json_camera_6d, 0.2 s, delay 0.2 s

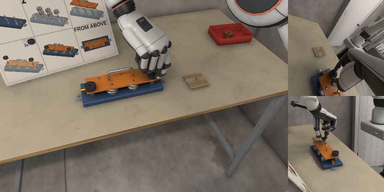R 24 -79 677, 0 70 72, 79 44 -43, 16, tips 22 40 176, 22 92 178, 9 64 89, -14 61 80, -31 60 73. Camera 507, 0 -70 -72
{"arm": {"position": [0.024, -0.079, 0.677], "rotation": [0.616, -0.566, 0.548, 0.787, 0.440, -0.432], "gripper": 0.016, "thumb": [0.022, 0.040, 0.176], "index": [0.022, 0.092, 0.178], "middle": [0.009, 0.064, 0.089], "ring": [-0.014, 0.061, 0.080], "little": [-0.031, 0.060, 0.073]}}

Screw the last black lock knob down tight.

{"arm": {"position": [0.024, -0.079, 0.677], "rotation": [0.616, -0.566, 0.547, 0.787, 0.439, -0.433], "gripper": 0.017, "thumb": [0.022, 0.040, 0.177], "index": [0.022, 0.093, 0.178], "middle": [0.009, 0.063, 0.089], "ring": [-0.014, 0.061, 0.080], "little": [-0.031, 0.060, 0.073]}}
